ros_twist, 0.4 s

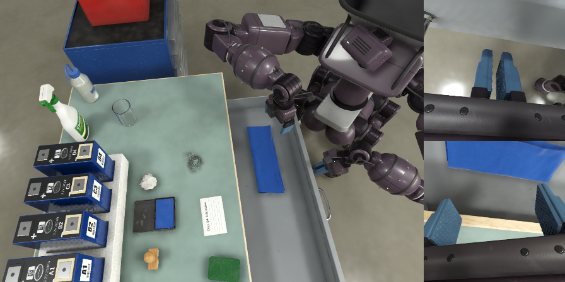R 626 -129 951, 0 0 -100, 42 91 0, 94. L 595 86 747, 45 -46 -77, -71 -70 0, 10. Camera 1166 64 1763, -35 -35 -87, -64 76 -5

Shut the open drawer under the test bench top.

right_twist: {linear: {x: 0.000, y: 0.000, z: 0.000}, angular: {x: 0.00, y: 0.00, z: 0.00}}
right_gripper: {position: 0.094}
left_twist: {linear: {x: 0.030, y: -0.031, z: -0.004}, angular: {x: -0.06, y: -0.06, z: 0.00}}
left_gripper: {position: 0.010}
